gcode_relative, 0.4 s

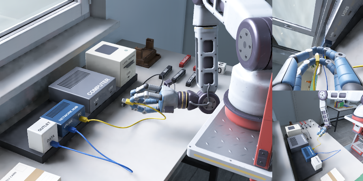R 637 -128 858, 86 51 4, 19 -25 -95, 0, tips 18 -6 142, 18 4 141, -18 10 144, -18 -11 144. Base. Camera 11 1011 1661, 41 -76 -51, -87 -49 2

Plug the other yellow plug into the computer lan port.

G91 G1 X20.6 Y-8.3 Z-13.3 A6.0 B6.9 C-5.9 S0.0
